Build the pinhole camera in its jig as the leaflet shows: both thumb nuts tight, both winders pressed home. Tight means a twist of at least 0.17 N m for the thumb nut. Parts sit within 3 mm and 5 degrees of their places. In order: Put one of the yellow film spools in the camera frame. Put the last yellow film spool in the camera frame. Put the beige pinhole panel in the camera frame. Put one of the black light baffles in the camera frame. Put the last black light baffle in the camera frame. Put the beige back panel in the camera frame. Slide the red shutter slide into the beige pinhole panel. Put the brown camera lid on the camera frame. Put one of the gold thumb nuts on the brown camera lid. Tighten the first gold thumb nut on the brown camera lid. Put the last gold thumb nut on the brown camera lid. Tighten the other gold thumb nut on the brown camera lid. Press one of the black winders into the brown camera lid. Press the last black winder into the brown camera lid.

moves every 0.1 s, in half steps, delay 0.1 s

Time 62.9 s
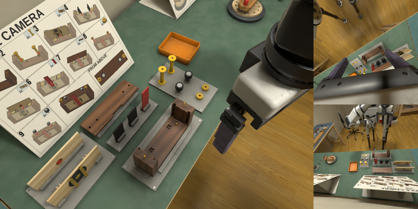C558 R534578289500600500418500442110e578563355

hold
R499502504500502500500
R495504511500504500495
R493510521500508500500
R488516532500514500495
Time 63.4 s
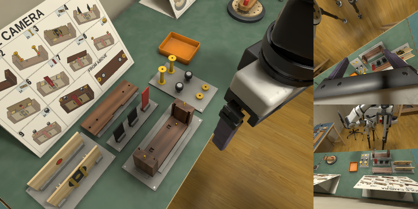C558 R534579291500600500417500444105e579564355

R484522545500520500500e536506515
R481528555500524500494e556496513
R477534566500528500500
R469540573500532500493
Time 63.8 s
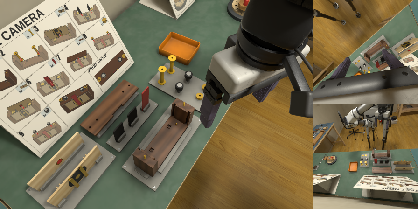C558 R530585302500600500409500459094e588566359

R466544579500534500500
R467544581500536502493
R469542581500536502500e528518512
R467540581502536500493
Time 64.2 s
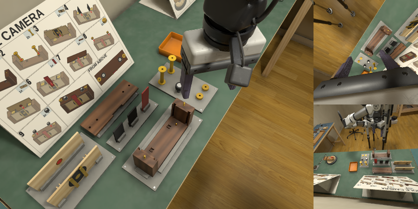C558 R523593317500600500402500480080e592570362

R469540581502536500500
R471542583500536500493
R471542585500536502500
R471542585502536502493
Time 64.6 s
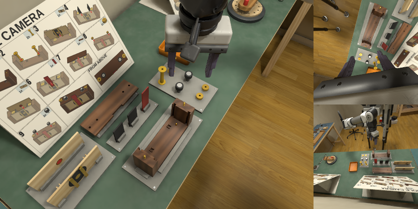C558 R516602336500600500400500509066e597575364

R471542585502536500500
R471544585500536500494
R471544585500536502500
R471542583502534502494
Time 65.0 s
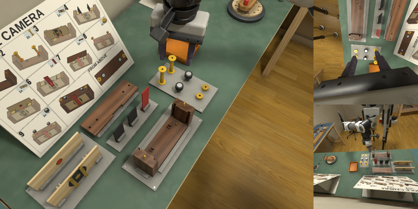C558 R511610352501600499405501532053e597578365

R472544576502532502500
R475552570502530500500
R481560555500524500500
R488566534500516500500
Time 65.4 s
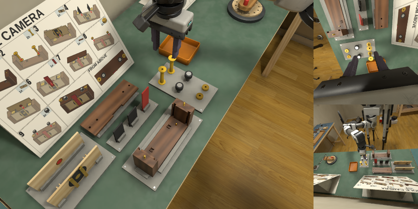C558 R506621368501600500415501553047e594582366

R494562517
R499554506502502502503
R500540500
R502528498
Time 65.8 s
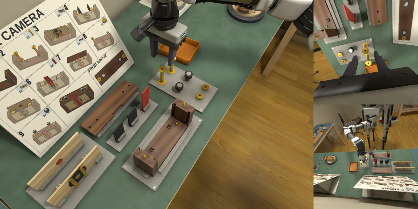C558 R505633371500600500418500557047e594588368

R500516498
R498506500500500500496
hold
hold
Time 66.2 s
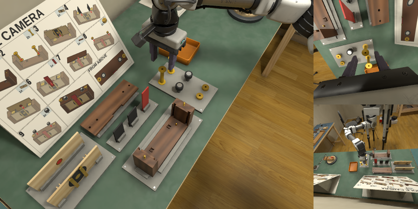C558 R505636371500600500418500557050e595590368

hold
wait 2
Re503468494
Re506436485
Re505422479
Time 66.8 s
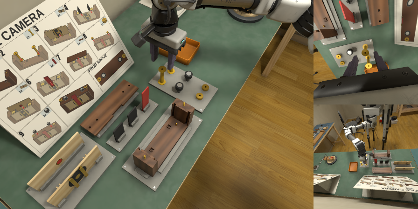C558 R505636371500600501418500557046e595584367

Re501426478
Re499428474
Re494430471
Re491434467
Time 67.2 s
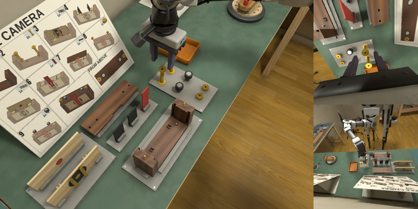C558 R505636371500600501418500557046e595569362

Re487438465
Re491458475
hold
hold
